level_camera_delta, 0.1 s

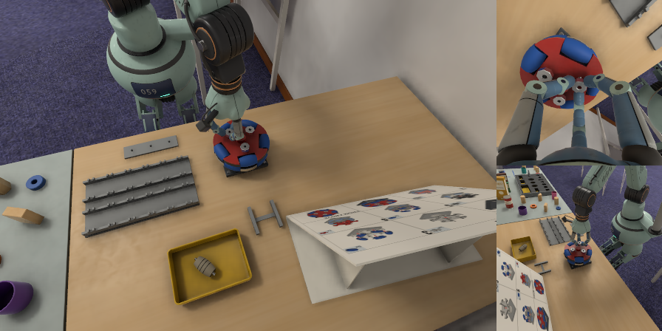R -35 476 377, -1 100 1, -51 -1 86, 17, tips 0 -16 146, 14 8 146, -15 8 146. Base. Camera 572, 2 86 50, 100 -3 0

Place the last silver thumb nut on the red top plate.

R500504500500501500485t500514493i481491489m520488487 B500500500
